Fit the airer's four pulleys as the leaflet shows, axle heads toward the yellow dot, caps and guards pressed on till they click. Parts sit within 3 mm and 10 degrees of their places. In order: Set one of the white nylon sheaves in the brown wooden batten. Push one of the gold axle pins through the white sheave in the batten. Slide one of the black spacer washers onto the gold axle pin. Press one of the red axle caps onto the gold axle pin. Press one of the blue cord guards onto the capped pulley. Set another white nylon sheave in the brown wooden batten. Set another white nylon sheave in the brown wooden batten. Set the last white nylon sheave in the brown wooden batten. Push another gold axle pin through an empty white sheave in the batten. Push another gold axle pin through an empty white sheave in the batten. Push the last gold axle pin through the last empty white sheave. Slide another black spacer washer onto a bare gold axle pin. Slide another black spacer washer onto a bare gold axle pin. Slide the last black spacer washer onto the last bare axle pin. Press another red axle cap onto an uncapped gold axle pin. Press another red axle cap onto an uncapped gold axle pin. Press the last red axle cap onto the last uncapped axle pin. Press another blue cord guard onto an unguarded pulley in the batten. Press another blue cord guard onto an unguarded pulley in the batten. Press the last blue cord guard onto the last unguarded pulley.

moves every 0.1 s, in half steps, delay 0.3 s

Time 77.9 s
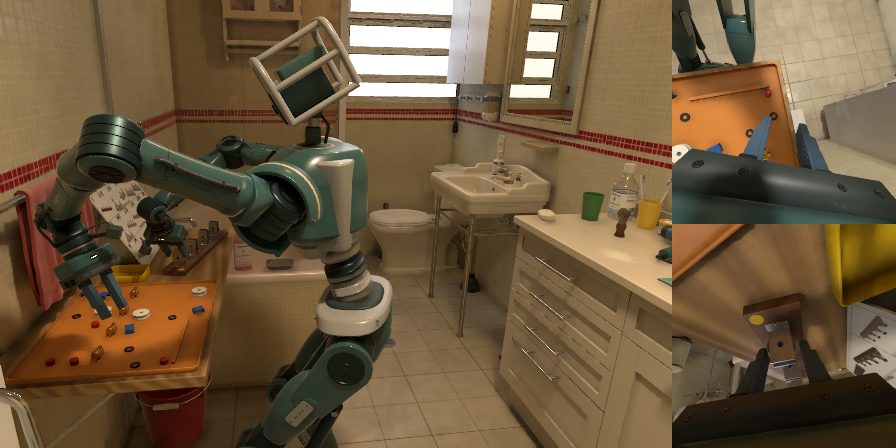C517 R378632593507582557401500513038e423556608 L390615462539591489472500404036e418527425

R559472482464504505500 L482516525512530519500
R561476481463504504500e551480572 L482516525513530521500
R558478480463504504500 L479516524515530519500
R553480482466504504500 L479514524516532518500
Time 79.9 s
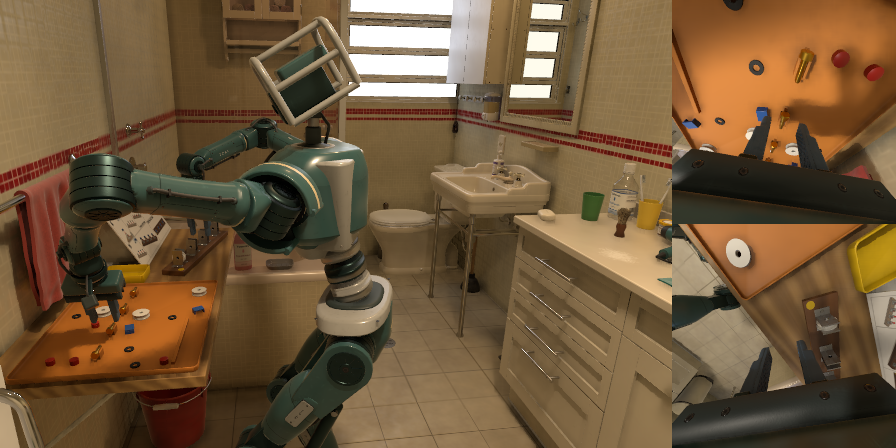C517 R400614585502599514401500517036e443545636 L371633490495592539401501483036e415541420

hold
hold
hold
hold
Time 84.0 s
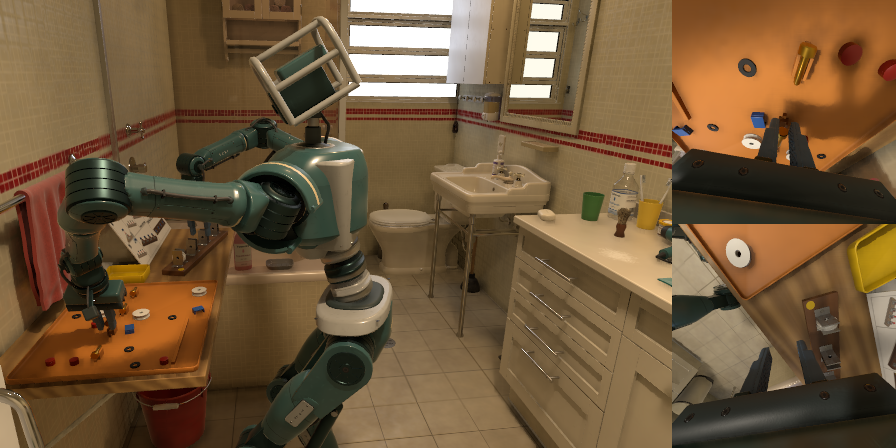C517 R400614585502599514401500517036e443545636 L371636491494591540401501484015e412543423

L484442554500496500500e490470533
L489458539e493478525
L493474525
L495488512
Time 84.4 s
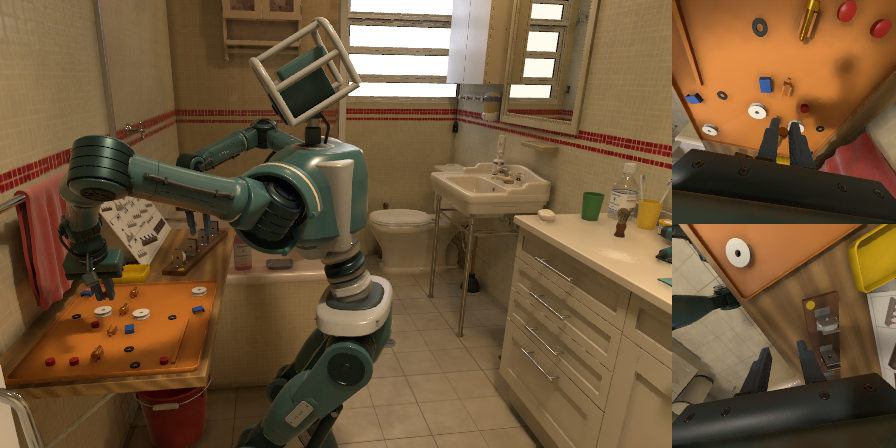C517 R400614586503599514401500517036e443545636 L368622500493592540402501481015e412535427

L498496504
hold
hold
B501499495
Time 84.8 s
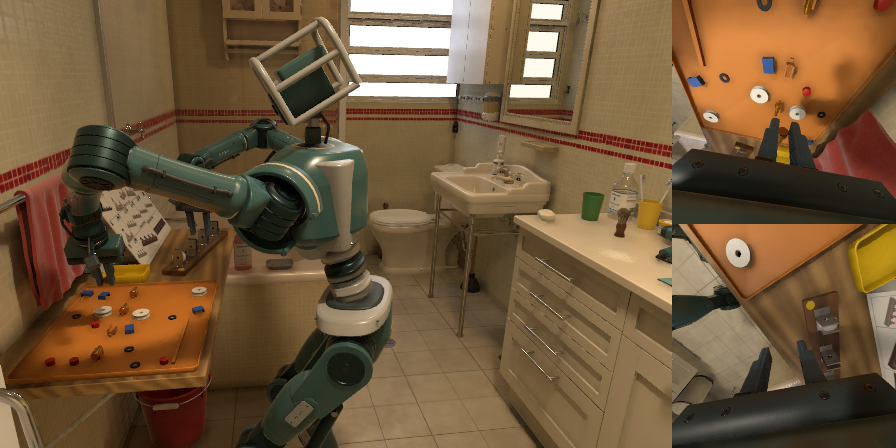C517 R400614585502599514401500517036e443545636 L367617505493591540402501481015e411532431

B503495483
B506489467
B508484451
B510481439
L501500501500498500500 B511479434
B511479434
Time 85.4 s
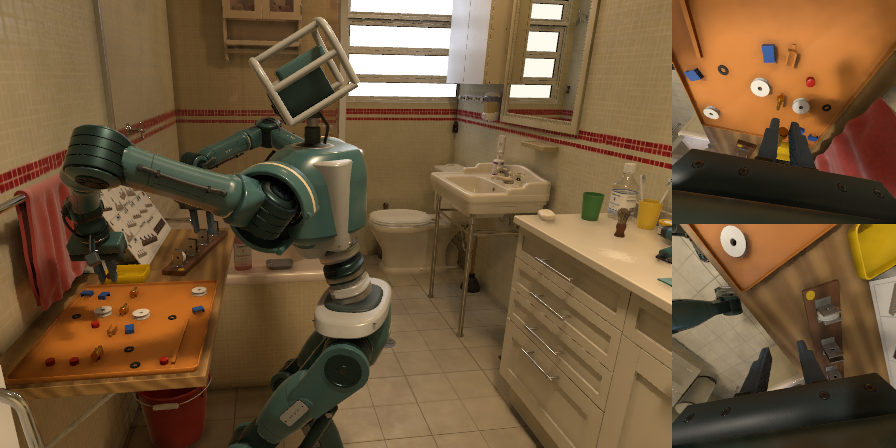C517 R402614592503599514402500522036e448545641 L366617513495591541401501485015e406532437

B510481439
B508484449
B505489465
B503495483
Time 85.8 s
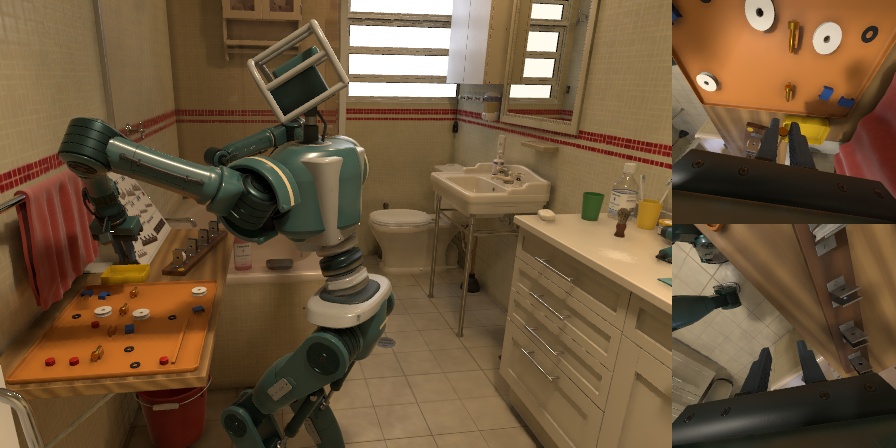C517 R415614618506599513408500540036e469545657 L364617548503591541400501503015e389531465

hold
hold
hold
hold
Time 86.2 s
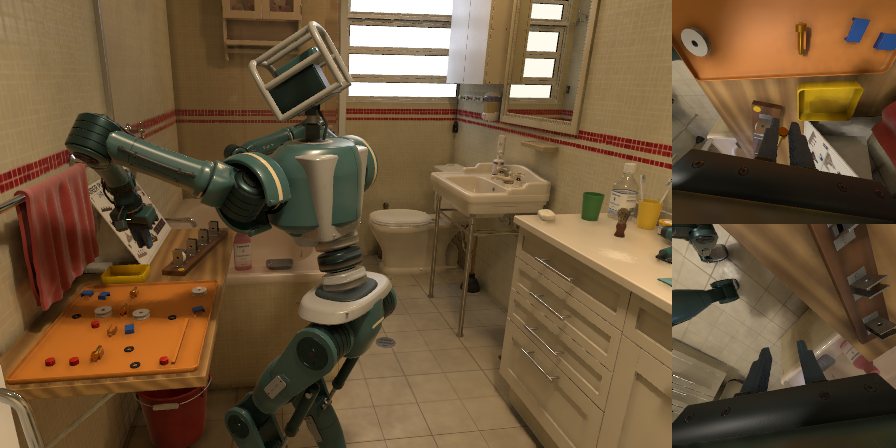C517 R425614632507599512413500550036e483545665 L366617568507591540401501515015e382531483

hold
hold
L501504510
L502508523500498500500
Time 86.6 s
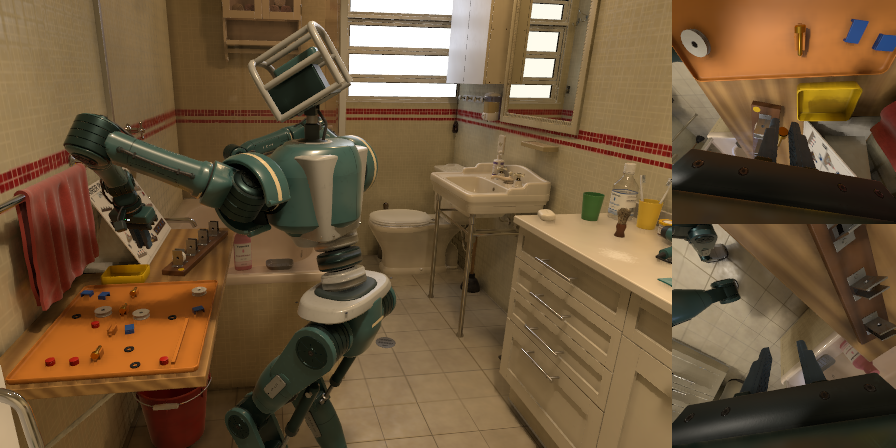C517 R424614632507599512413500550036e482545665 L366617567507591540401501514015e382531482

L503516545500496500500
L504522561500496500500
L504534561500496500500
L502542550503496500500e485532549
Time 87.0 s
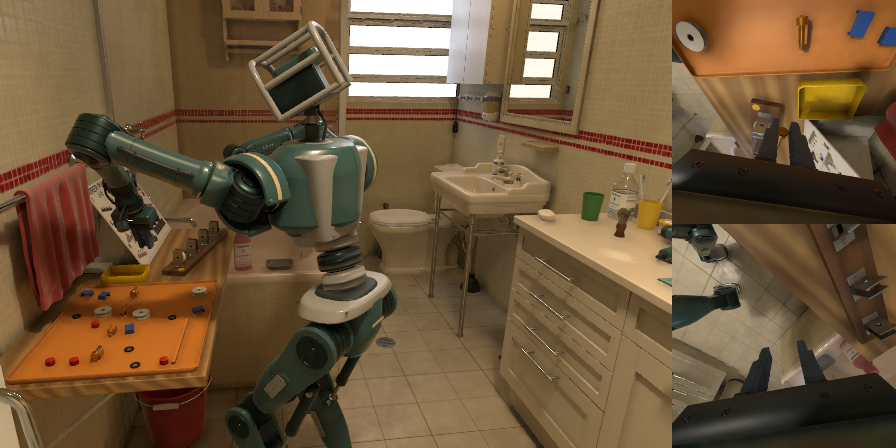C517 R424614632507599512413500550036e482545665 L366618571507591540401501513015e382532485

L503540527e486536523
L502528509e491524505
L501512501e496512501
L500504500e497508500
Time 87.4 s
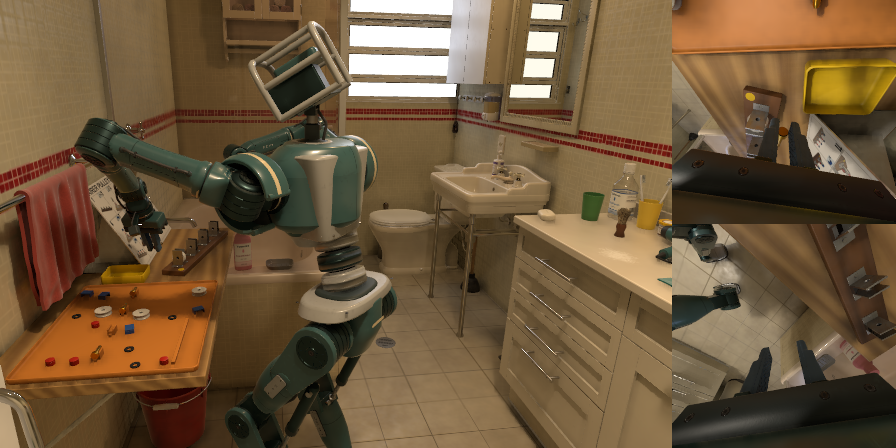C517 R424614632507599512413500550036e482545665 L367626582506591541401502511015e379535498

hold
hold
hold
hold
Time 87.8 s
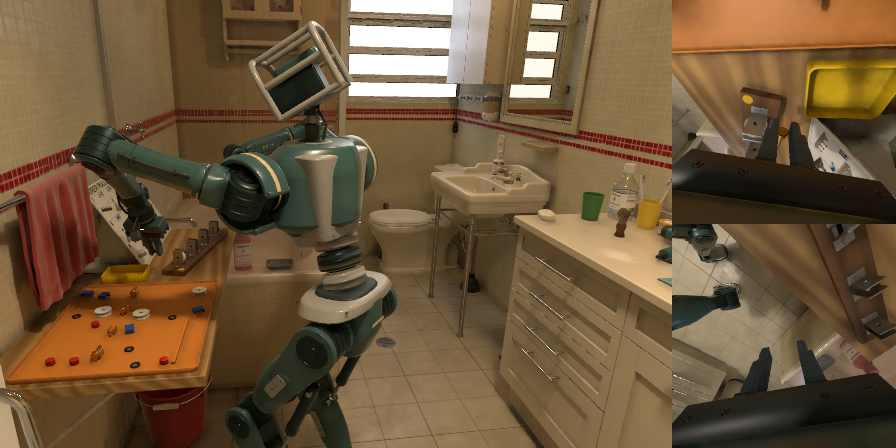C517 R424614632507599512413500550036e482545665 L367629583506591541401501511015e377539498

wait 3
L509504498500498500500
L517510495
L530516495500498500500e500500500
L539520492500496500500e499504499
L536524492e497508500
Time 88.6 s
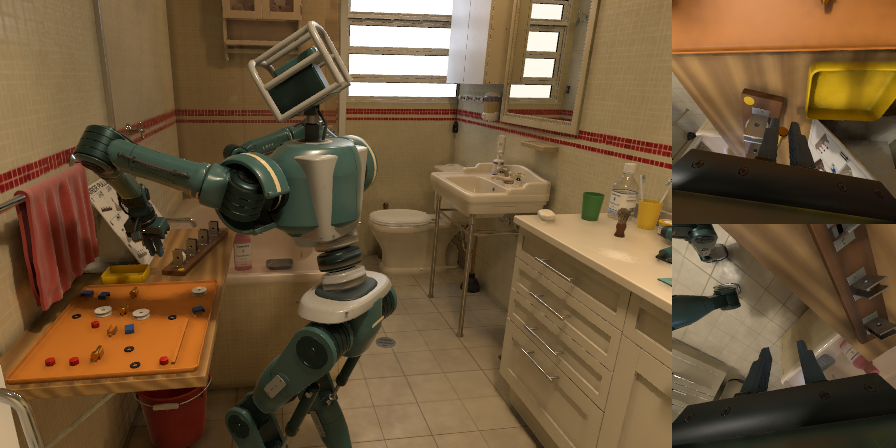C517 R424614632507599512413500550036e482545665 L368629582505591541401501510015e378539498

L526522493500498500500e497510503
L514514495e499506501
Le500502500
hold
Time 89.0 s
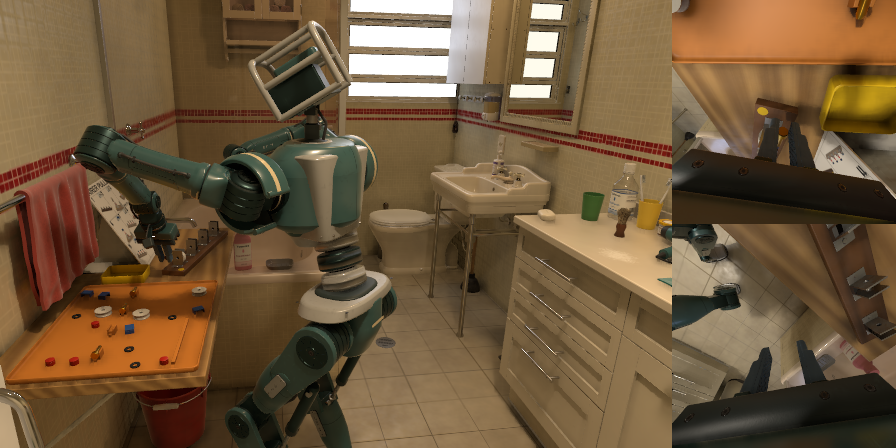C517 R424614632507599512413500550036e482545665 L375634581504591541400501508015e377539498

hold
L500486494
L499472484
L500452470
L499440457
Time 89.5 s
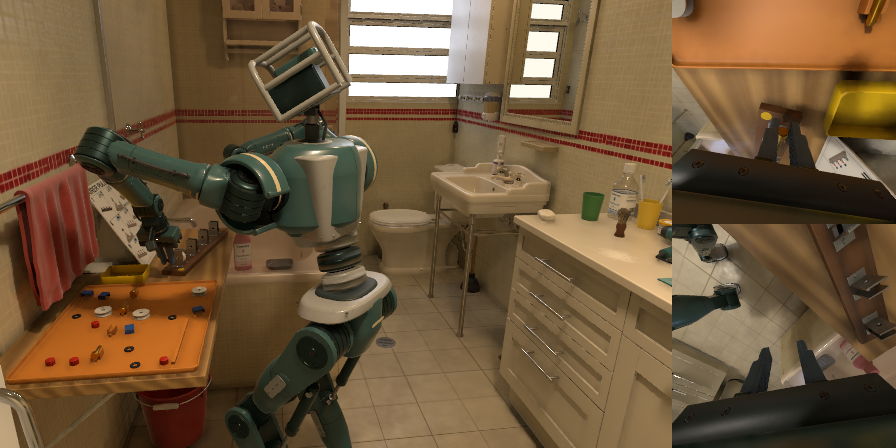C517 R424614632507599512413500550036e482545665 L377635581504591541400501508015e377540499

L507438440
L517446423
L524452416
L524456416497500500500
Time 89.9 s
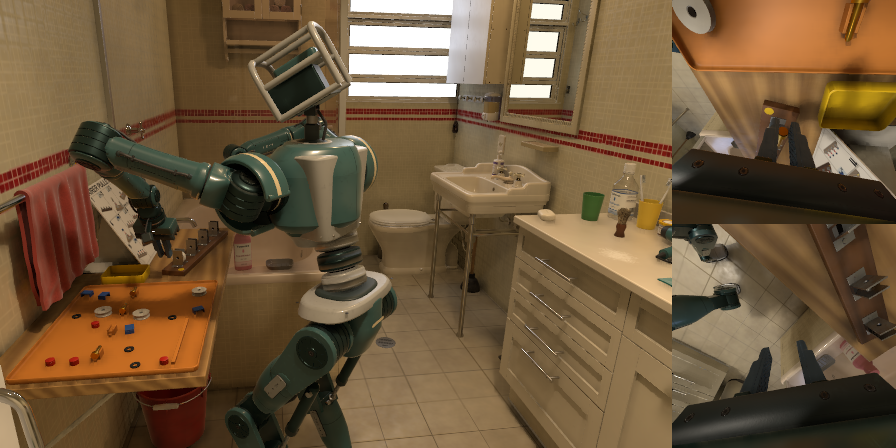C517 R424614632507599512413500550036e482545665 L377626575504591542400501507015e379535489

L521458416
L520458418
L521458422
L521462430
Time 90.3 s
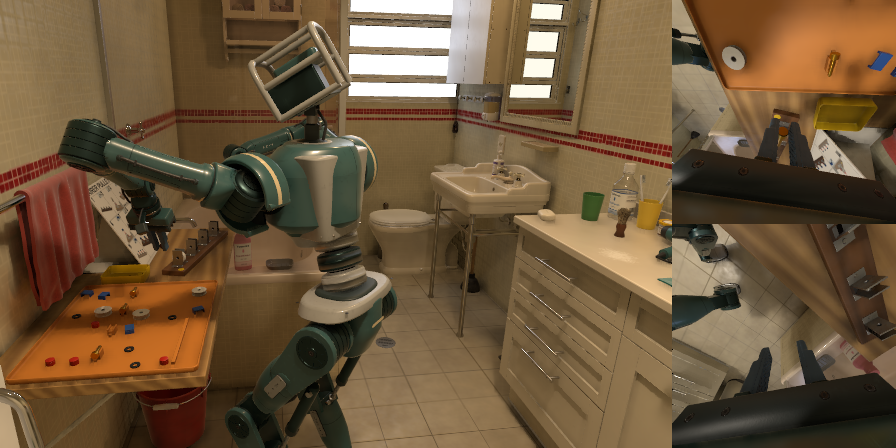C517 R424614632507599512413500550036e482545665 L381614558504591542400501507015e387533468

L516470448
L507480466
L502490485
L500498494
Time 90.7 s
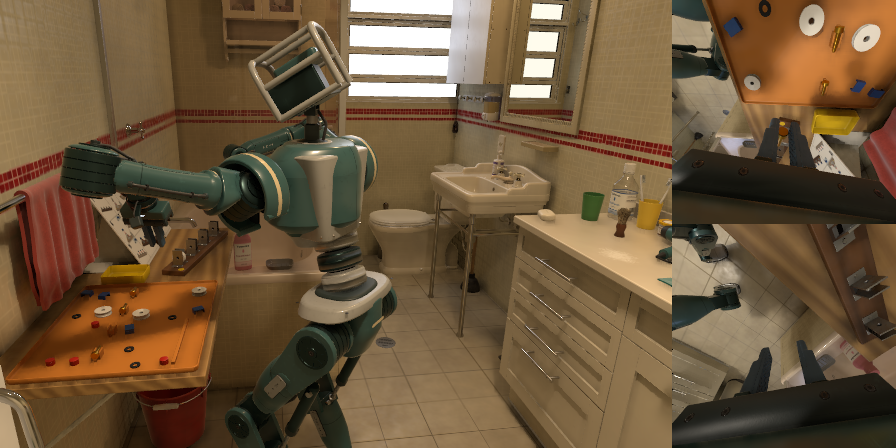C517 R424614632507599512413500550036e483545665 L385605541504591541400501507015e398542446

hold
hold
L500500500
hold
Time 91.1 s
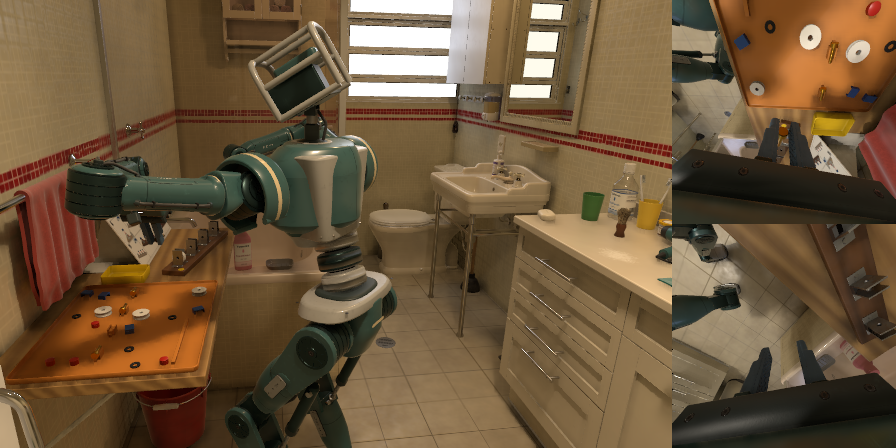C517 R424614632507599512413500550036e483545665 L386603537504591541400501507015e401547442

L499500499
L497498494500498500500
L494498487500496500500
L490498482500494500500
L490498480500492500500e514524485
L488500478500492500500e515526484
L491500478500492500500e514538485
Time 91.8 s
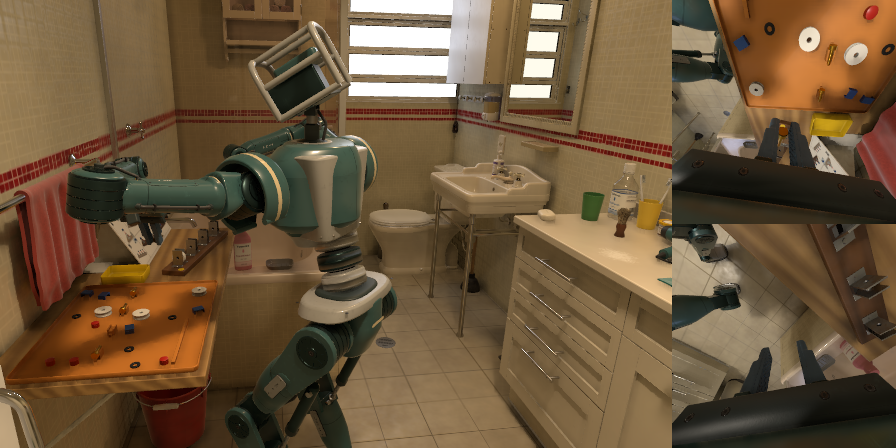C517 R424614632507599512413500550036e482545665 L386603535504591541400501506015e402550440

L493502480500492500500e510548491
L495502486501494499500e506554492
Re499500499 L499502493500496497500e501554499
L501504499500498497500e494556508
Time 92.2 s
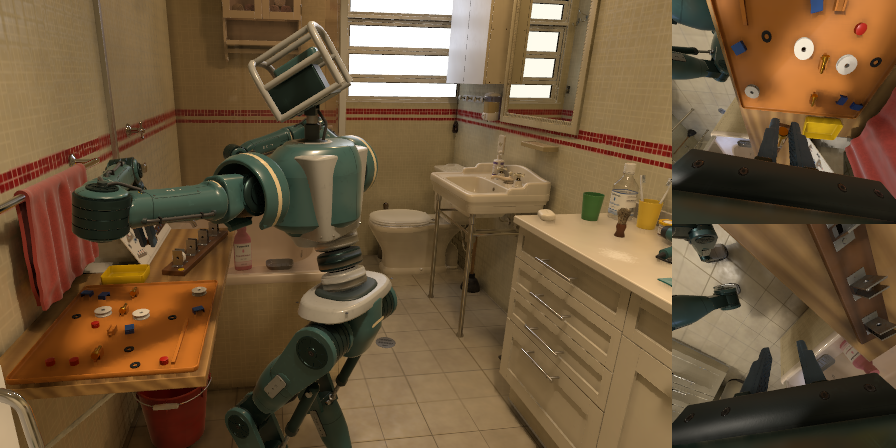C517 R424614632507599512413500550036e482545665 L383602531501591541400501500015e405557437

L504502507501502499500e489558515
L506504513501504499500e485556522
L509500519500506500500e482548522
L509500522500508500500e479542527
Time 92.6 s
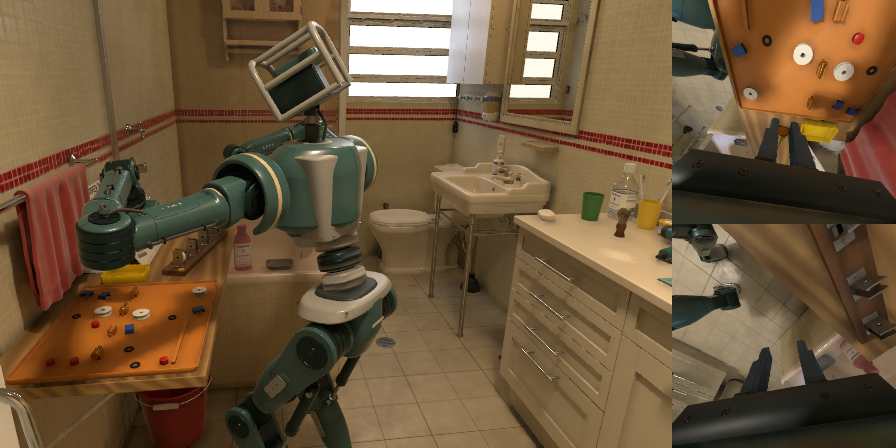C517 R424614632507599512413500550036e482545665 L383603529501591542400503497015e405569436

L506498522499510501500
L505496520500508503500
L505496517500506503500
L506498513499506501500
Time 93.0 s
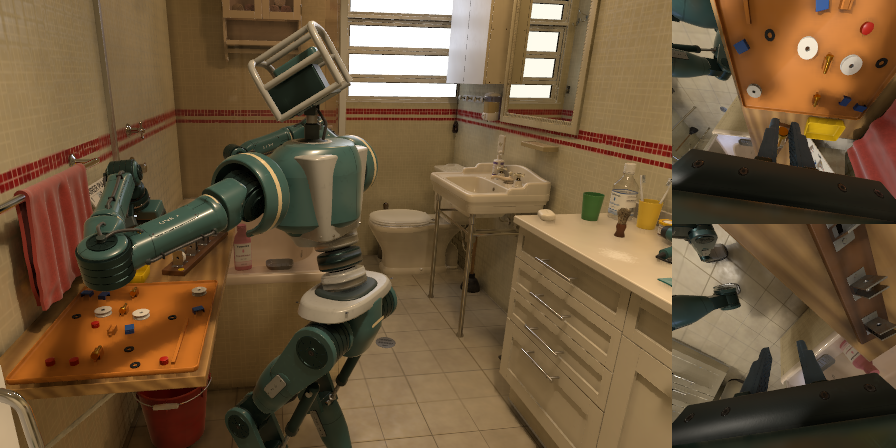C517 R424614632507599512413500550036e482545665 L385603533504591542400503501015e401579442

L505498509
L501498504500502500500
hold
hold
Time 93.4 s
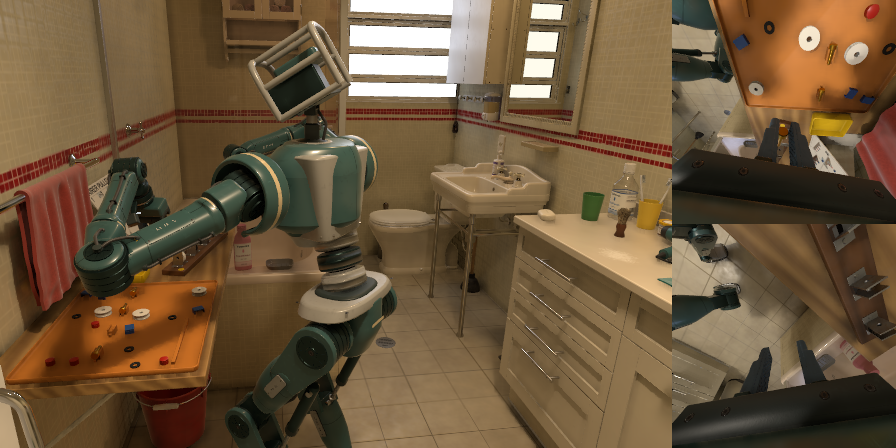C517 R424614632507599512413500550036e482545665 L386603536504591541400502507015e397584447

L500500503
L494504511
L487510525
L479522548
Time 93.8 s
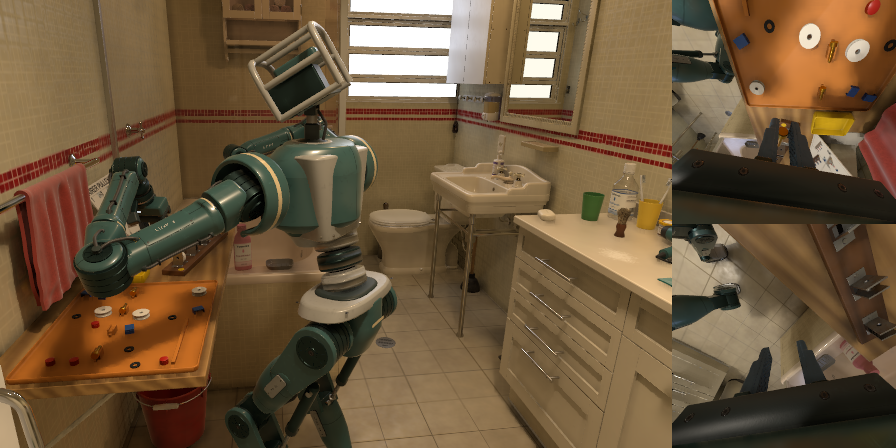C517 R424614632507599512413500550036e482545665 L386602537505591541400502508015e397585448

L472532568
L466538579
L463540582
L464538583
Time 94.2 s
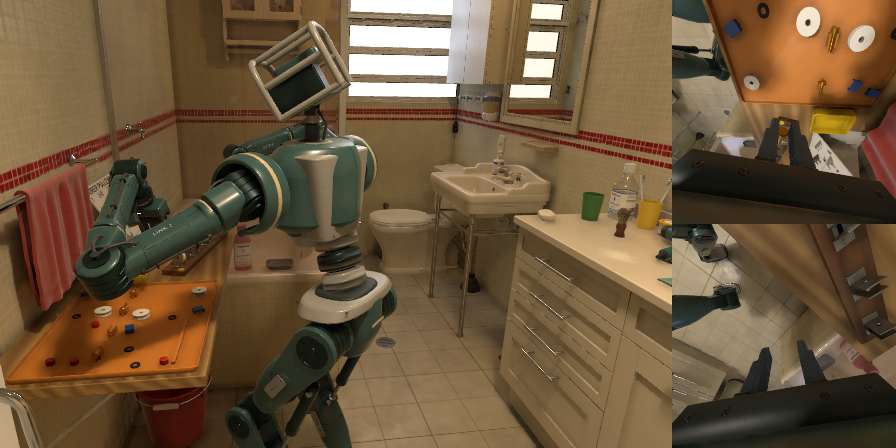C517 R424614632507599512413500550036e482545665 L383606544505591541400502508015e393590455

L466536587
L467536589
L468540590
L470544578
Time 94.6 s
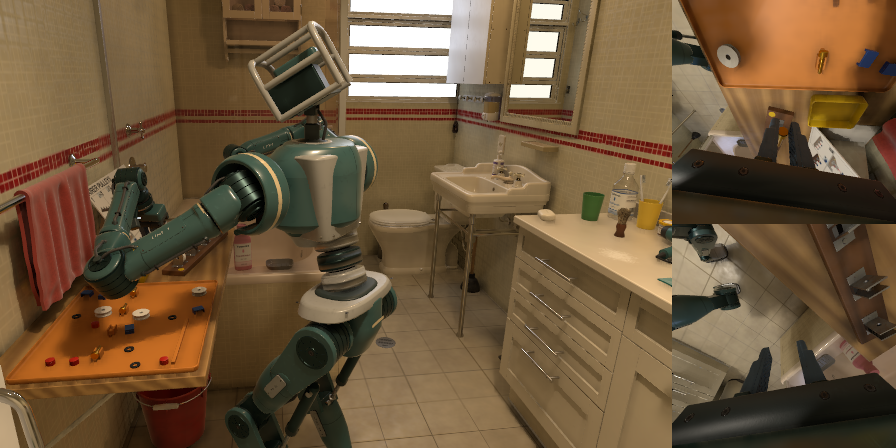C517 R424614632507599512413500550036e482545665 L375614562505591541400502508015e387598472

L473546562
L482540537
L495530515
L499518501
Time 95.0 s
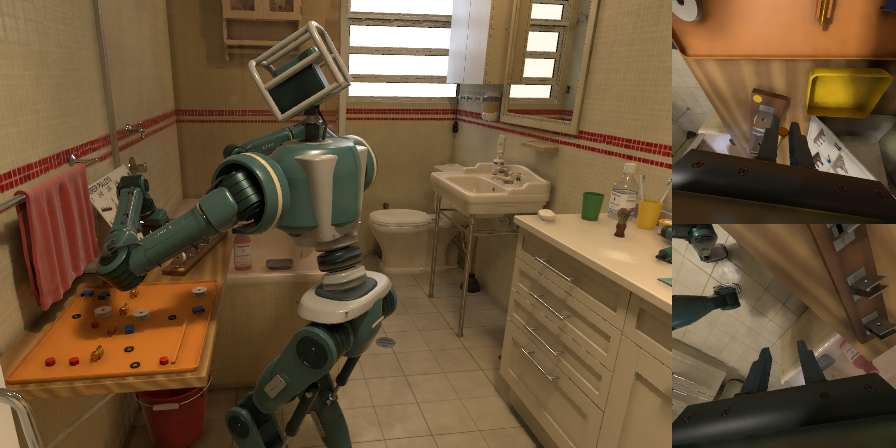C517 R424614632507599512413500550036e482545665 L369623580505591540400502508015e385602490

hold
hold
hold
hold
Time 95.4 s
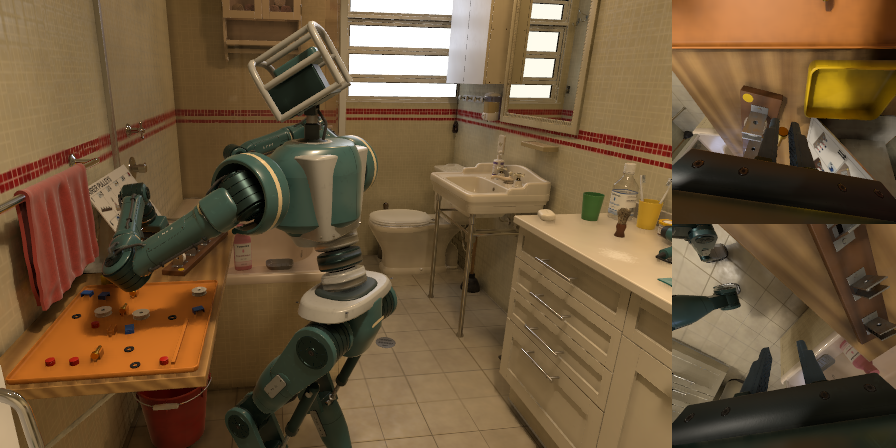C517 R424614632507599512413500550036e482545665 L367629583505591541400502508015e386604493

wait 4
L510504496
L522510494
L533516492
L539522489500498500500
L537524491
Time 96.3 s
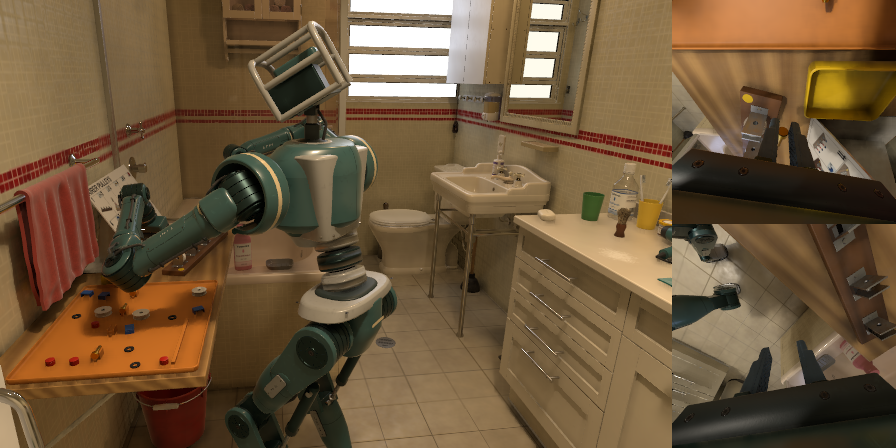C517 R424614632507599512413500550036e482545665 L368629583505591541400502508015e386605493

L530524492
L517522495
L510516499
L506508500
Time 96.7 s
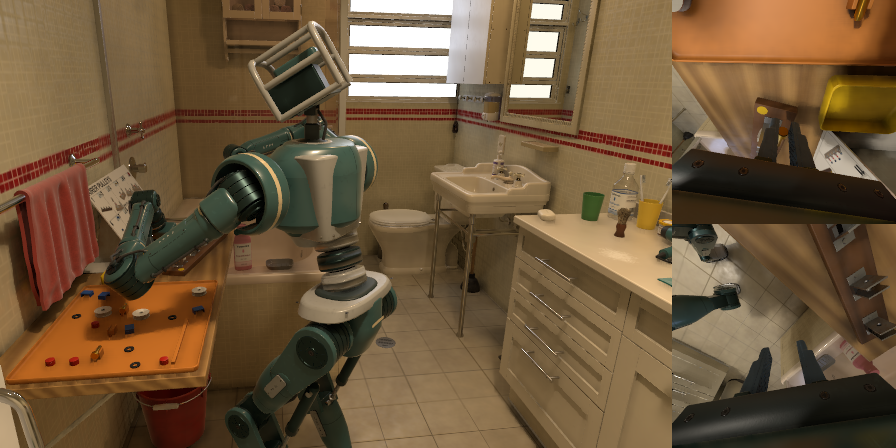C517 R424614632507599512413500550036e482545665 L375633581504591541400501507015e389608489

hold
hold
hold
L500500508
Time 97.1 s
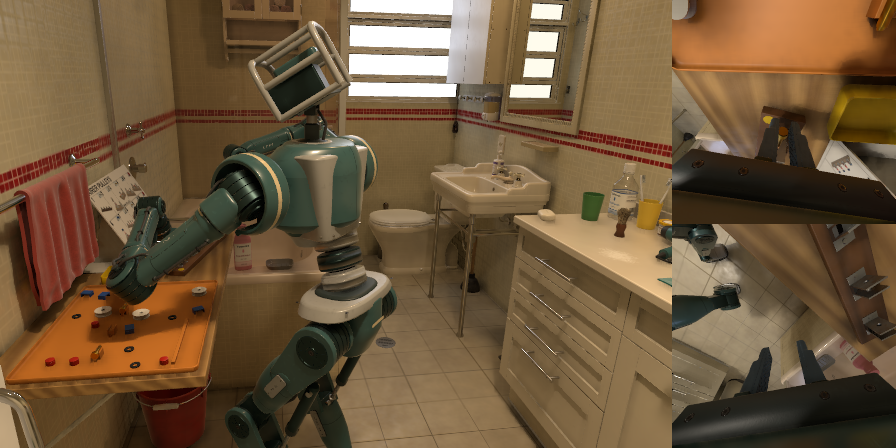C517 R424614632507599512413500550036e482545665 L378636580504591541400501507015e390609488

L501500516
L501500513
hold
hold
hold
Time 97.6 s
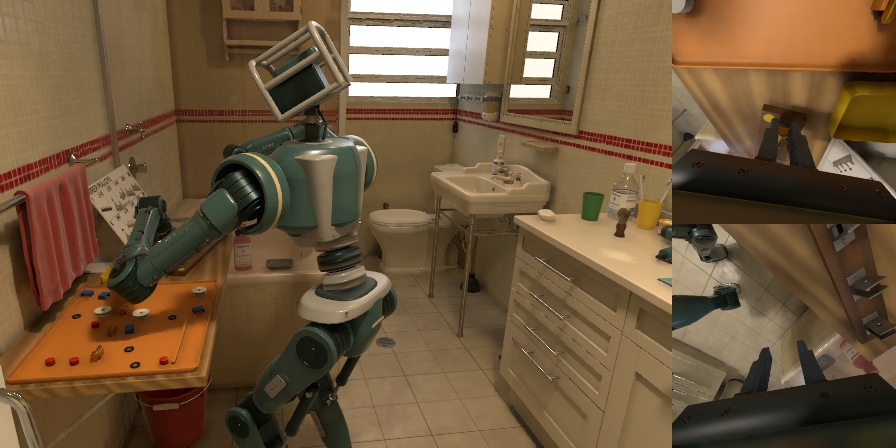C517 R424614632507599512413500550036e482545665 L378637582504591541400501507015e390609489

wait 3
L497500500
hold
hold
L498500507
L501500516
L500500524
L499500525
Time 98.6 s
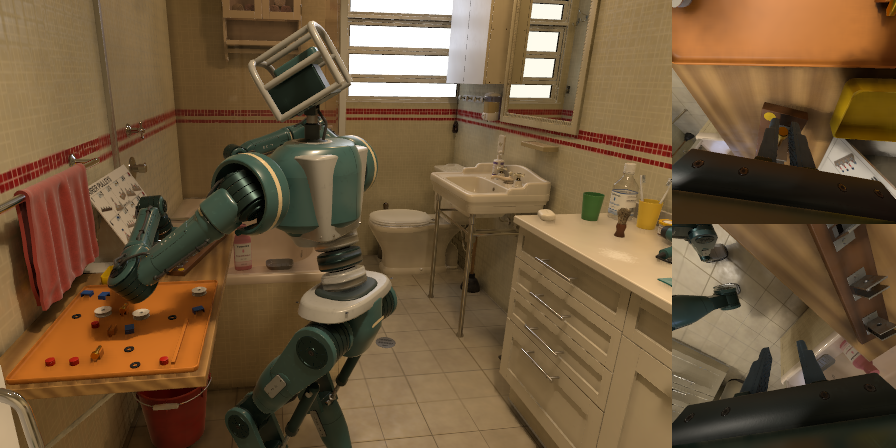C517 R424614632507599512413500550036e482545665 L378637582505591541400502507015e390610490

L499500523
L500500518
L499500511
hold
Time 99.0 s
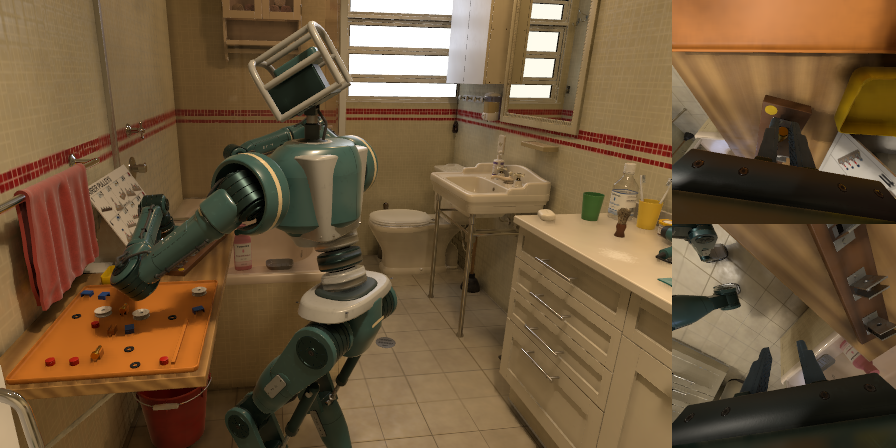C517 R424614632507599512413500550036e482545665 L379637587505591541400502507015e390610494

hold
L499500501501500501517
hold
hold
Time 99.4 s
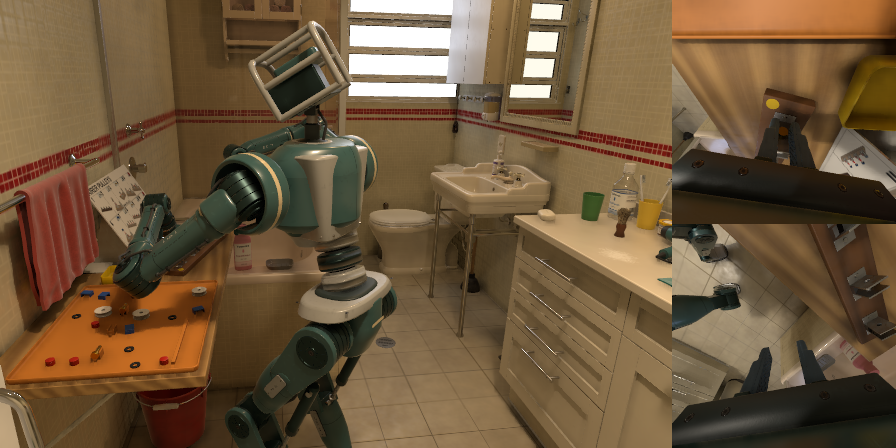C517 R424614632507599512413500550036e482545665 L379637589504591541400502507015e390610496

hold
L500498497
L500488494
L499472490
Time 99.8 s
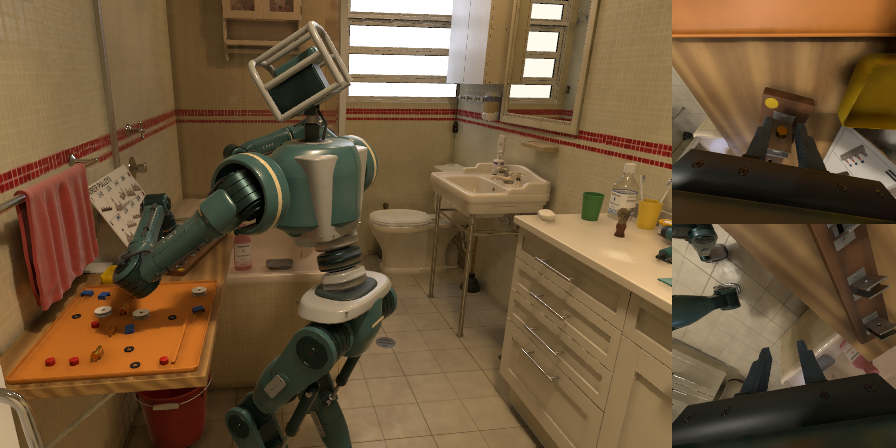C517 R424614632507599512413500550036e482545665 L378637589504591541400501507032e390610496

L496446487
L497426481501504499468
L491436451506516497500
L487458417511528498500
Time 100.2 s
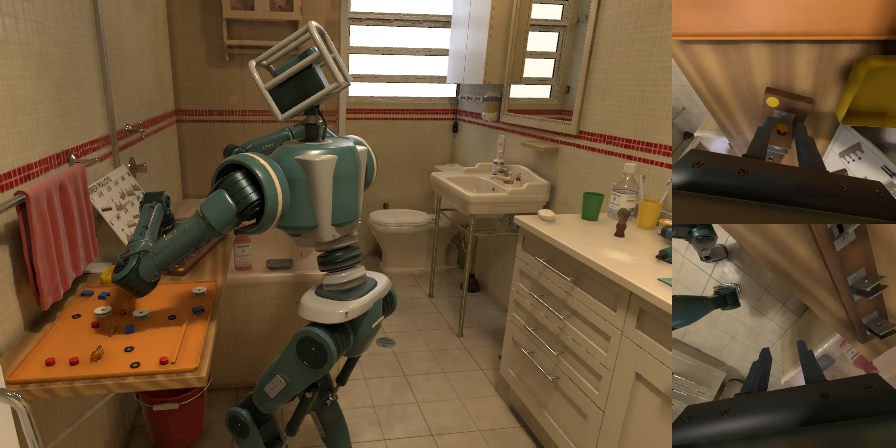C517 R424614632507599512413500550036e482545665 L378634588504591541400501507032e389609496

L486476397513534496500
L487482396513536496500
L490482399512536495500
L490480399512534495500
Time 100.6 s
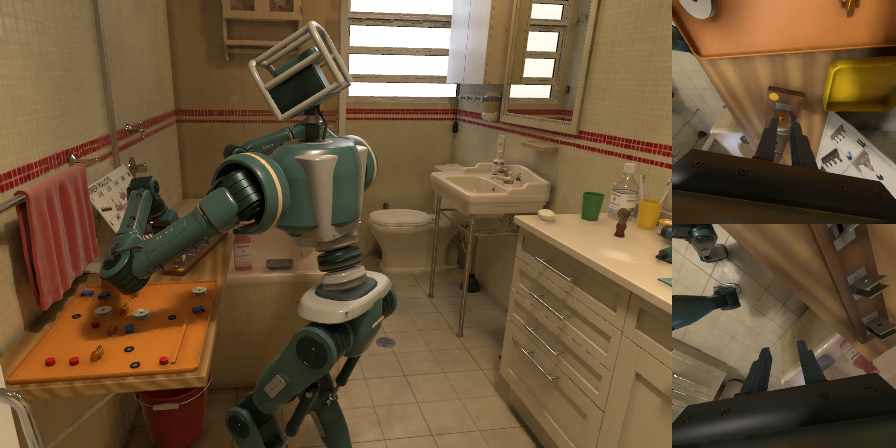C517 R424614632507599512413500550036e482545665 L377621578509589545402501518014e387604487

L491480400510534493500
L491484409510532493500
L492488432507524493500
L494494457504516496500
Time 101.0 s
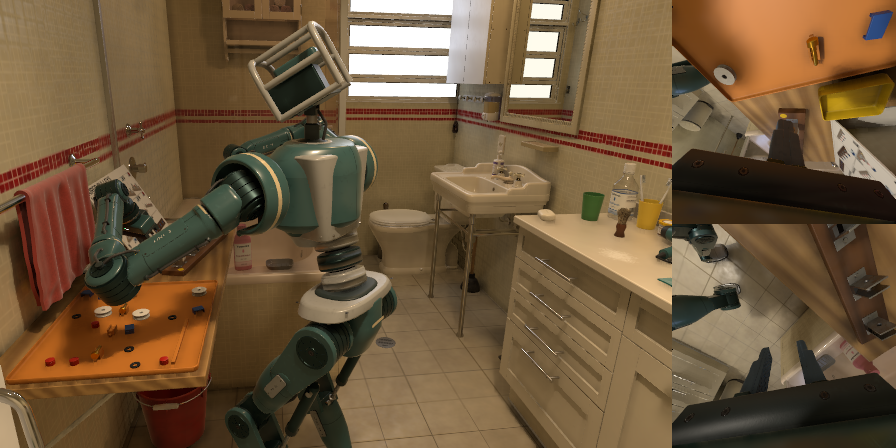C517 R424614632507599512413500550036e482545665 L375617556524584549410501543000e391599465

L495498480
hold
hold
hold
